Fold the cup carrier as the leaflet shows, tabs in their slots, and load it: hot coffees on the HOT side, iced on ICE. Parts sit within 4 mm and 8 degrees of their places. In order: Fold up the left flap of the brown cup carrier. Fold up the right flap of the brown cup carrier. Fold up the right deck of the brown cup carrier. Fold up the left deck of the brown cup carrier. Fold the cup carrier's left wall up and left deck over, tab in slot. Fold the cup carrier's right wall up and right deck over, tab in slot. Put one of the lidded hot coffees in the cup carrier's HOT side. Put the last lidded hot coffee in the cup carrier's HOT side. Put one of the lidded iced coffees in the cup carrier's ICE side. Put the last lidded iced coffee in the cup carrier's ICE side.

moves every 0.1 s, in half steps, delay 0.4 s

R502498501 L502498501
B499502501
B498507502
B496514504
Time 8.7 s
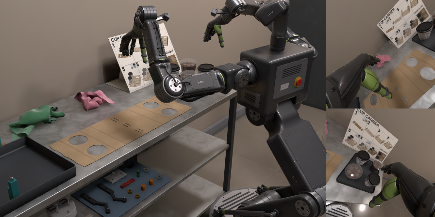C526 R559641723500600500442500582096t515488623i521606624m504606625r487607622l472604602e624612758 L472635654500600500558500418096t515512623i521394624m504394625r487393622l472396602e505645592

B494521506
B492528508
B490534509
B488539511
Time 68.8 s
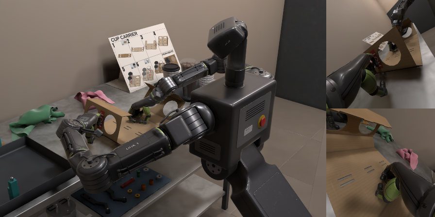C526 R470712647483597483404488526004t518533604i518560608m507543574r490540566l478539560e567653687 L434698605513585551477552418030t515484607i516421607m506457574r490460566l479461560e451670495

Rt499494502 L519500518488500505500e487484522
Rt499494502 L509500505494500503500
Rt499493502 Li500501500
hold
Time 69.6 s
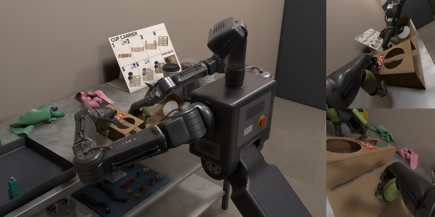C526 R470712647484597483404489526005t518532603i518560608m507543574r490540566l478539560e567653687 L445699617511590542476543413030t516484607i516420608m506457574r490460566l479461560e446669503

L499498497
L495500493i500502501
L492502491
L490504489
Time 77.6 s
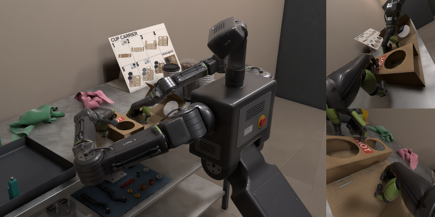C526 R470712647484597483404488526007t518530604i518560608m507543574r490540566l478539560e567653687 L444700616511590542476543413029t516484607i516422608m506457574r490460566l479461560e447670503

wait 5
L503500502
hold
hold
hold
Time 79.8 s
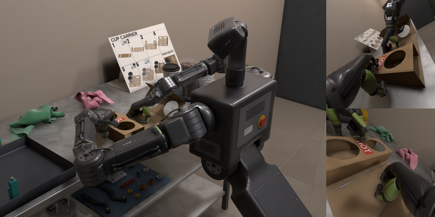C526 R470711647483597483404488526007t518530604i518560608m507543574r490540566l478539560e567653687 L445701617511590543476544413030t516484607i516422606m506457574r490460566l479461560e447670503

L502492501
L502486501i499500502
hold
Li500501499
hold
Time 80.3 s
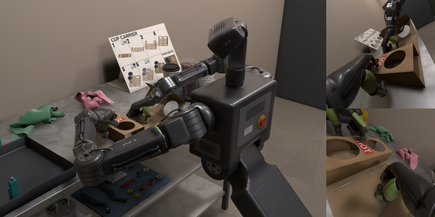C526 R470712647483597483404488526007t518530604i518560608m507543574r490540566l478539560e567653687 L445700617511590542476544413030t516484607i516422607m506457574r490460566l479461560e447670503

hold
Li500500499
hold
L503496499
hold
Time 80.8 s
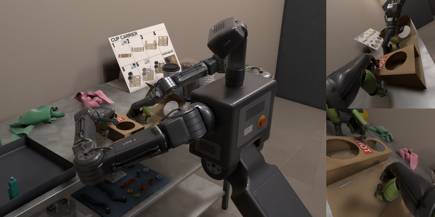C526 R470712647483597483404488526007t518530604i518560608m507543574r490540566l478539560e567653687 L445699617511590542476543413029t516484607i516423608m506457574r490460566l479461560e446669503

L503496499
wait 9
Rt499494502
hold
hold
Rt499494503
hold
hold
hold
hold
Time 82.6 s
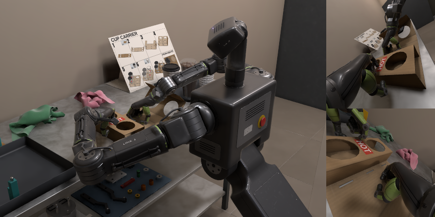C526 R470712647484597483404488526007t518530604i518560608m507543574r490540566l478539560e567653687 L445699616511590542476543413029t516484607i516423607m506457574r490460566l479461560e446669503

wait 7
R507488500
R507456500e505472503 Le500500500
R502422501t499500501e504454500
R502406501t500507500e507446500
R504394505499502502500t500509500e513440498
R513390510497504501500e522442499
R536408533495512501500e550458506
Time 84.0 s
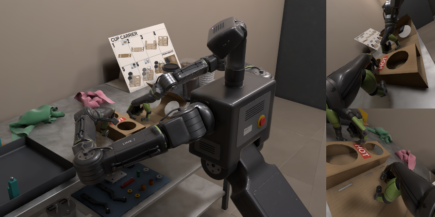C526 R470706647484597483404489526012t517525607i518560608m507543574r490540566l478539560e568650687 L445699617511590541476543413029t516484607i516423607m506457574r490460566l479461560e446669503

R564434558490520501500t500501499e584478514
R581466575485526503500e602504515
R589488582483528502500e610516511 L503496502
R593502582483530502500e615520502
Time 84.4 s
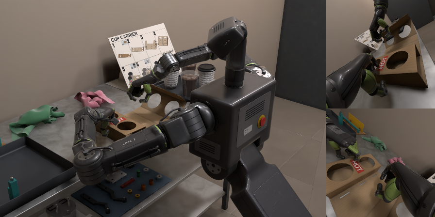C526 R472683649482597482405488529004t517533607i518560608m507543574r490540566l478539560e571638687 L445698616511590542476543413029t516484607i516423607m506457574r490460566l479461560e447669503

R590506580483530502500
R579530571486526501500
R564560558488520500500
R539590537493512500500
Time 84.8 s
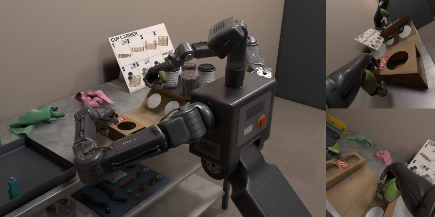C526 R490677665476594475413491549003t517534606i518560608m507543574r490540566l478539560e592637690 L445698617511590542476543413029t516484607i516423607m506457574r490460566l479461560e447669503

R515606514
R504600500
R501582498e491520504
R501546498
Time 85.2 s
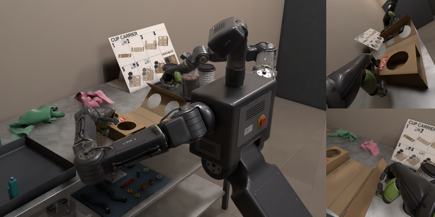C526 R505686680470591471424496565003t517534606i518560608m507543574r490540566l478539560e613644688 L445698617511590542476543413029t516484607i516423607m506457574r490460566l479461560e446669503

R501512498
R501498498500502500500
hold
hold
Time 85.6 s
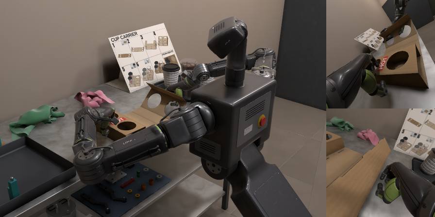C526 R506707681470591470424496565003t517534606i518560608m507543574r490540566l478539560e614651688 L445699617511590541476543413029t516484607i516423607m506457574r490460566l479461560e446669503

hold
hold
hold
R502498497
hold
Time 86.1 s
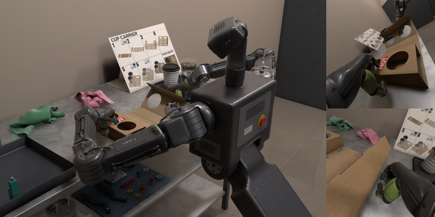C526 R506707681470591470425496566003t517534606i518560608m507543574r490540566l478539560e614651688 L445698617511590541476543413029t516484607i516423607m506457574r490460566l479461560e446669503

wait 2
R482512476 L512514503
R461524452 L522528506500502500500
R451526441 L516522505
R451518446
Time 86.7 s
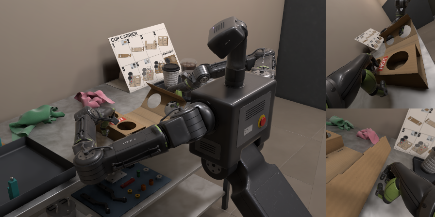C526 R506707680470591470425496566003t517534606i518560608m507543574r490540566l478539560e614651688 L445698617511590541476543413029t516484607i516423607m506457574r490460566l479461560e446669503

R455508453
R465500461t500500501 Li500501503
R471488467t500499502e457494503
R472474465
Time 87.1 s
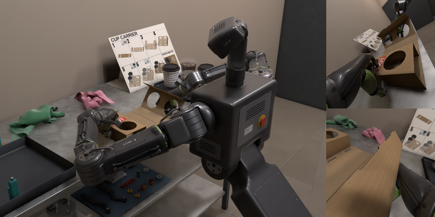C526 R497712670470591470425496566003t517534606i518560608m507543574r490540566l478539560e605654690 L447701618511590543476544413030t516484607i516422605m506457574r490460566l479461560e447670503

R467464462i500499500 Li499499504
R471462467
R491474488 Li499499504
R515490514502496501500i500498500 Li499499504
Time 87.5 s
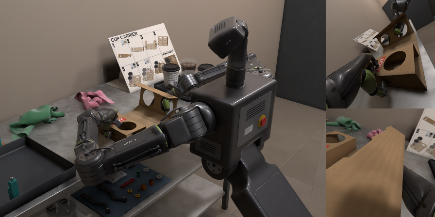C526 R490710664469591471426496567003t517534606i518561608m507543574r490540566l478539560e594656691 L447701618511590543476544413030t516485607i516423606m506457574r490460566l479461560e447670503

R531494530507490504500
R536496533512482507500i500499500 Li499499504
R529494526515476511500i500501500
R520492517518472513500i500501500 Li499498504
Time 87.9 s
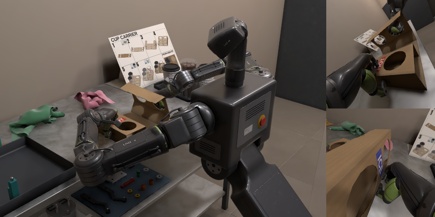C526 R487705659470591470425496566004t517534607i518560608m507543574r490540566l478539560e588653691 L447701617511590543476545414029t516484607i516423606m506457574r490460566l479461560e447670503

R517492510518472513500
R517492510518472513500
R517492510518472513500
R517492510518472513500e531486495
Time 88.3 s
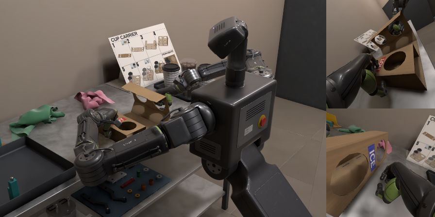C526 R493704665468591475417485554003t517534607i518560608m507543574r490540566l478539560e599653691 L447700617511589543476545414029t516484607i516423607m506457574r490460566l479461560e447670503

R516494512518472513500e528482496
R516494512516472512500e524478495 Li499498503e498500503
R517492510516472512500e520472493
R514492508517472515500e507458495
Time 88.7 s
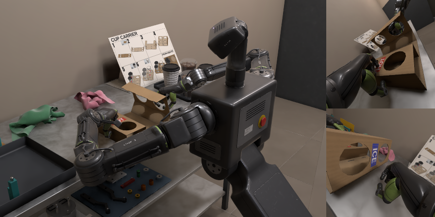C526 R497702667464591480410471531003t517534607i518560608m507543574r490540566l478539560e608652690 L447700617511589543476545414029t516484607i516423608m506457574r490460566l479461560e447670503

R512492507515476514500 Li499498503
R510494511515480511500
R512496512514480508500e476426493
R512494512512480507500e494462494
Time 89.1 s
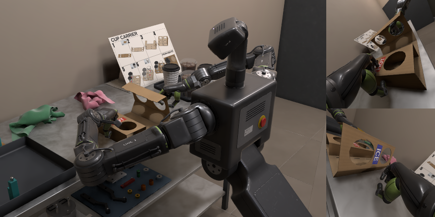C526 R500701669459590484409459507003t517534607i518560608m507543574r490540566l478539560e613647689 L447700617511589543476545414030t516484607i516422608m506457574r490460566l479461560e447670503

R512498507512482507500e506496497
R509500505509488505500e510504499
Li500499502
R501500503500498500500
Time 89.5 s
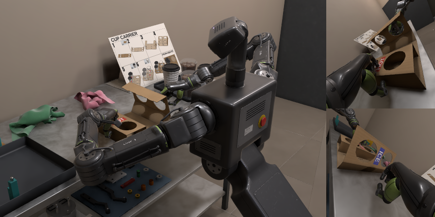C526 R502699672453587487413452487003t517534607i518560608m507543574r490540566l478539560e610633687 L447700617511589543476545414030t516484607i516421608m506457574r490460566l479461560e447670503

hold
hold
hold
Li500500503
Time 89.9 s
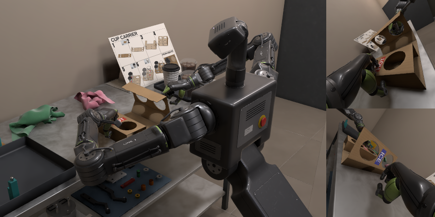C526 R504699672451587488416450478003t517534607i518560608m507543574r490540566l478539560e612633687 L447700617511589543476545414030t516484607i516421608m506457574r490460566l479461560e447670503

hold
R499502502
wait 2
R497498498t500499500i500501500 Li500501503
R485490489t499487500i498513500
R474484478499498502500t498483500i498518499
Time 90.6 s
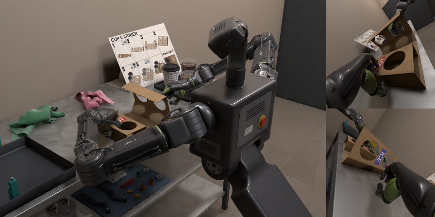C526 R504699673451587488416450478003t517534607i518560608m507543574r490540566l478539560e611633687 L447701618511589543476545414030t516484607i516421607m506457574r490460566l479461560e447670503

R464480470498498503500t497486500
R459480467500498504500t499492500
R459486467500498504500
R460492465
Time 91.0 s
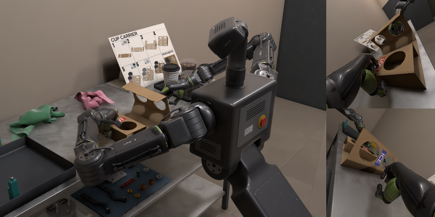C526 R502698672451586488416450478007t517531607i518563608m507543574r490540566l478539560e610633687 L447700618511589543476545414030t516484607i516422607m506457574r490460566l479461560e447670503

R465496465500500500500
R466500466500500496500
R470506468502500492500
R476512474503500490500i499500501 Li500501502
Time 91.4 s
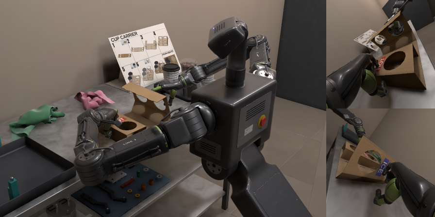C526 R492694663449585486418447477030t516516607i516578607m507543574r490540566l478539560e605636689 L447700618511589543476545414030t516484607i516422608m506457574r490460566l479461560e447670503

R486508485
R496502495501500498500
Ri500502501
Rt501500500
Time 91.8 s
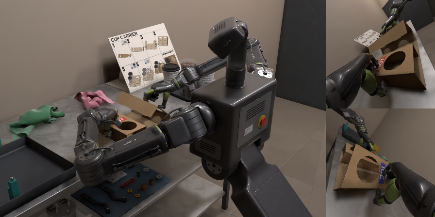C526 R485695656453587487416451476030t516516607i516577606m507543574r490540566l478539560e597640690 L447700618511589543476545414030t516484607i516422608m506457574r490460566l479461560e447670503

hold
hold
Ri499502501e503520502
R497502501e505532503
Re510536503
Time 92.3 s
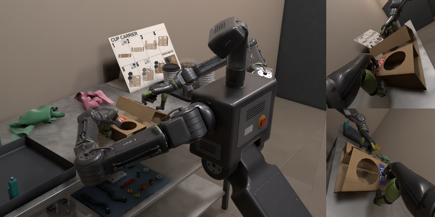C526 R485696655455588487415453476030t515516607i516577607m507543574r490540566l478539560e594639691 L447700618511590543476545414030t516484607i516422607m506457574r490460566l479461560e447670503

Re508538502
Rt501501500e512546503
Re512550500 Le499502506
Re510550499
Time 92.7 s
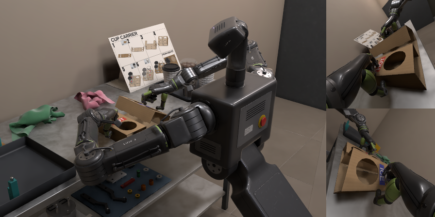C526 R484695655455588487415453476030t516516607i516578608m507543574r490540566l478539560e594642691 L447700618511590543476545414030t516484607i516422607m506457574r490460566l479461560e447670503

Re511556497
Rt501500500e506558494
hold
Re499516497
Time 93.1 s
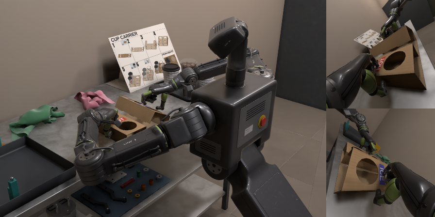C526 R484696655455588487415453476030t516517607i516579608m507543574r490540566l478539560e597651691 L447700618511590543476545414030t516484607i516422607m506457574r490460566l479461560e447670503

Rt501499500 Li500501503
Ri500499500
hold
R500502500501500498500
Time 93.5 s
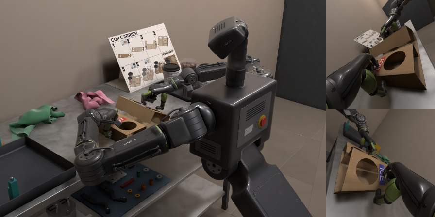C526 R484695655455588487415453476030t516517607i516578608m507543574r490540566l478539560e598661690 L447700618511590543476545414030t516484607i516422607m506457574r490460566l479461560e447670503

R501500498503500488500
R498498496506502478500
R493496496507502472500t500499500
R494496494509500468500t499500500
R494496494510500467500i500501500
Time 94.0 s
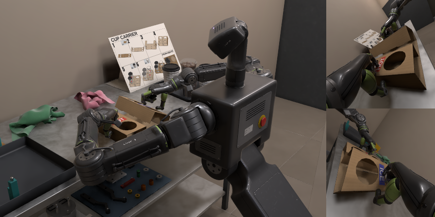C526 R484695655455588488415453476030t516516607i516578608m507543574r490540566l478539560e598661690 L447700618511589543476545414030t516484607i516422608m506457574r490460566l479461560e447670503

R493496496508500466500
R491496495508500466500i500502501
R491498495510500467500 Li500502502
R491498495510500467500
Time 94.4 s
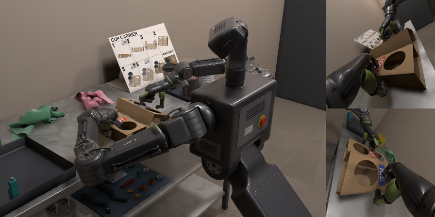C526 R484695654473596493407472474030t517516607i516577607m507543574r490540566l478539560e590656691 L447700618511589543476545414030t516484607i516422608m506457574r490460566l479461560e447670503

R491498495508500470500
R496500495506500482500i499502500
R498504496
R498504499
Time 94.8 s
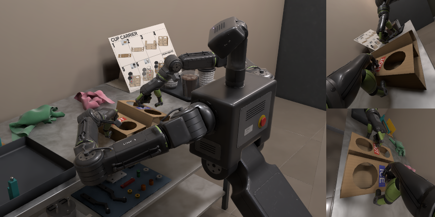C526 R483695653499600499404499474030t516516607i516577608m507543574r490540566l478539560e577650690 L447700618511589543476545414030t516484607i516422608m506457574r490460566l479461560e447670503

R498504499
hold
hold
hold
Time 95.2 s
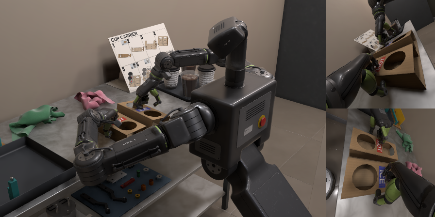C526 R483695652513599504404514474030t516516607i516578608m507543574r490540566l478539560e569646688 L447700618511589543476545414030t516484607i516422607m506457574r490460566l479461560e447670503

R509504508497498512500
R518510517492498525500
R524512523491500532500e582528518
R525512521490500533500
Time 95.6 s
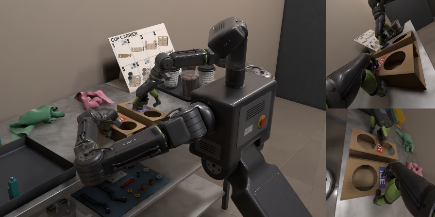C526 R482696652513599504404514474030t516516607i516578607m507543574r490540566l478539560e568647688 L447700618511589543476545414030t516484607i516422607m506457574r490460566l479461560e447670503

R519512516490500533500
R514514513491500532500
R509514508491500532500i500499501
R506512506492500530500
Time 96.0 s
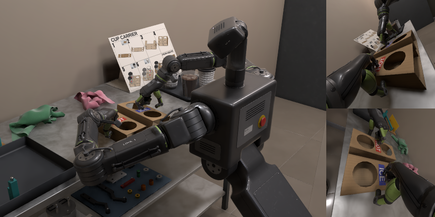C526 R484697654497600499404497473031t516516607i516579607m507543574r490540566l478539560e579651690 L447700618511589543476545414030t516484607i516422607m506457574r490460566l479461560e447670503

R502510501492500525500i500498501
R497506498494502522500
R492504493i500498500
R490500489498500503500
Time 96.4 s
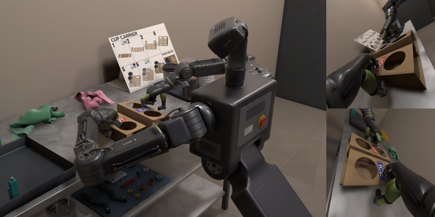C526 R486699656476597493407475474031t516516607i516580607m507543574r490540566l478539560e593658691 L447700618511589543476545414030t516484607i516422607m506457574r490460566l479461560e447670503

R488498488i500499500 Li500502502
R492498491
hold
R498500499
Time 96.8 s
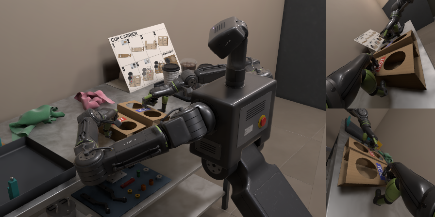C526 R485700656458590489413457476030t516516607i516578608m507543574r490540566l478539560e598663690 L448700618511590543476545414030t516484607i516422607m506457574r490460566l479461560e447670503

R498500499i500501500
hold
hold
R497500498 L503512499
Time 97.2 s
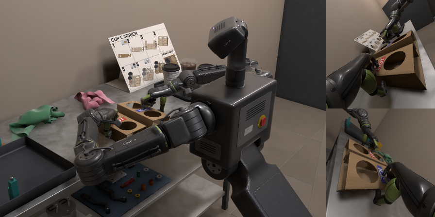C526 R484700654458590488413456476030t516516607i516577608m507543574r490540566l478539560e596664690 L448700618511590543476545414030t516484607i516422607m506457574r490460566l479461560e447670503

R494500494 L503510499
R491500492i500501500
R490500489
R492500491t501501500
R492500493
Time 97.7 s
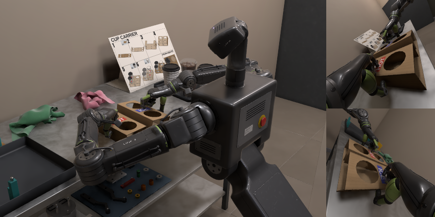C526 R483700654458590488413456476030t516516607i516577607m507543574r490540566l478539560e596664690 L448700618511590543476544414030t516484607i516422607m506457574r490460566l479461560e447670503

hold
Rt502502500
Rt502502499i499500501
hold
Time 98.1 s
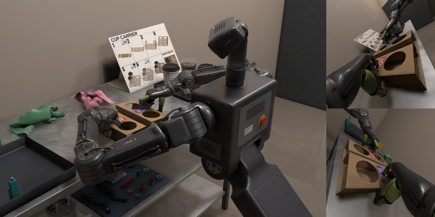C526 R482700652458590488413456476031t515515607i516578607m507543574r490540566l478539560e594664690 L448700618511590543476544414029t516484607i516423608m506457574r490460566l479461560e447670503

Rt502502499 Li500501502
Ri500499500
hold
Rt502501499i500498500
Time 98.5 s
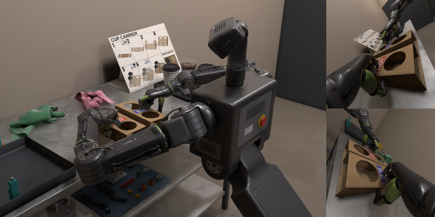C526 R482700652458590488413457476031t515515607i516579607m507543574r490540566l478539560e593665690 L448700618511590543476544414029t516484607i516423608m506457574r490460566l479461560e447670503

R498502496
R498504496i500498500
hold
R499506497
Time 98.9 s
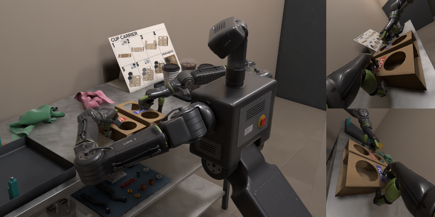C526 R482700652458590488413457476031t516516607i516579608m507543574r490540566l478539560e593665690 L448700618511590543476544414029t516484607i516422608m506457574r490460566l479461560e447670503

Li500500501
R498504496i500498500
R494504494t502500500
R493502492
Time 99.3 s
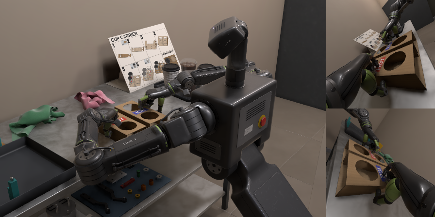C526 R481700652458590488413456476029t516517607i516578608m507543574r490540566l478539560e593665690 L448700618511590543476544414029t516484607i516422608m506457574r490460566l479461560e447670503

R493502492t502500500
R492502491
R493502492t502500500i500498499
R493502492i500499499
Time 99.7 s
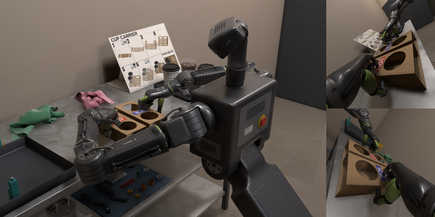C526 R481700652458590488413456476030t516517607i516578608m507543574r490540566l478539560e593665690 L448700618511590543476544413030t516484607i516422607m506457574r490460566l479461560e447670503

Ri500501500
hold
hold
Li500500502
